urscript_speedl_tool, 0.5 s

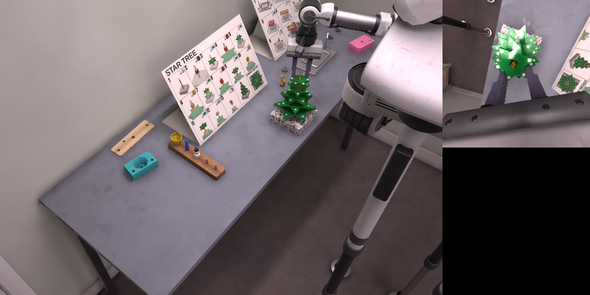R 261 949 1123, -2 99 -14, -99 0 14, 34. Base. Camera 1948, -1 77 64, 100 1 0

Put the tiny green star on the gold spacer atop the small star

speedl(in_tool([-0.001, 0.000, 0.009, 0.00, 0.00, 0.00]), a=5)
rq_move(139)
set_base([0.000, 0.000, 0.000])
